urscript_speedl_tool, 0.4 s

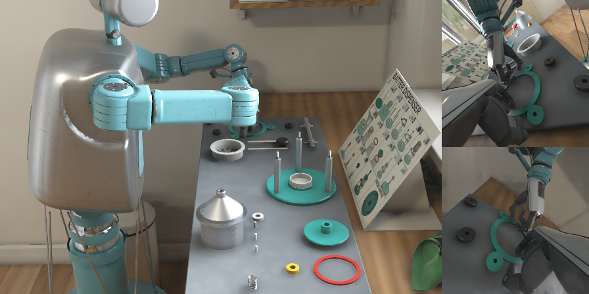R 62 851 1784, -1 100 0, 44 1 90, 12, tips 18 28 106, 17 66 108, 6 44 74. L 63 850 1901, 0 100 0, -43 0 90, 13, tips 17 -27 106, 17 -67 108, 6 -43 74. Base. Camera 865, -1 45 89, 100 3 0

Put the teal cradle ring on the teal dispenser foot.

speedl(in_tool([0.001, 0.001, 0.018, 0.00, 0.00, 0.00]), a=5) # right
rq_move(221) # right
set_thumb([0.000, 0.000, 0.000]) # right
set_index([0.000, 0.000, 0.000]) # right
set_middle([0.000, 0.000, 0.000]) # right
speedl(in_tool([0.000, 0.000, 0.018, 0.00, 0.00, 0.00]), a=5) # left
rq_move(220) # left
set_thumb([0.000, 0.000, 0.000]) # left
set_index([0.000, 0.000, 0.000]) # left
set_middle([0.000, 0.000, 0.000]) # left
set_base([0.000, 0.000, 0.000])
